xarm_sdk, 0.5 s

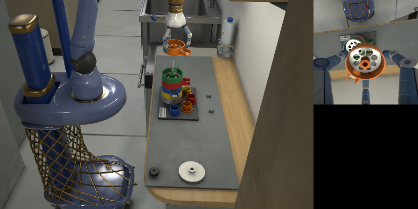R 457 61 1154, 0 0 -100, 60 80 0, 91, tips 0 -54 147, 45 26 147, -46 27 146. Base. Camera 435 -1164 1742, -3 80 -60, 100 5 0
arm.set_servo_cartesian([456.6, 60.9, 1154.4, 179.9, -0.1, 143.3])
arm.set_gripper_position(541)
arm.move_thumb(0.0, -54.4, 146.8)
arm.move_index(45.3, 25.9, 146.5)
arm.move_middle(-46.0, 26.6, 146.5)
base.move(0.0, 0.0, 0.0)

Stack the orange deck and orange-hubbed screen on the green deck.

arm.set_servo_cartesian([456.5, 60.3, 1154.6, 179.9, -0.1, 143.3])
arm.set_gripper_position(452)
arm.move_thumb(0.0, -46.2, 146.5)
arm.move_index(33.7, 19.6, 145.7)
arm.move_middle(-34.4, 21.2, 145.5)
base.move(0.0, -58.1, -0.1)
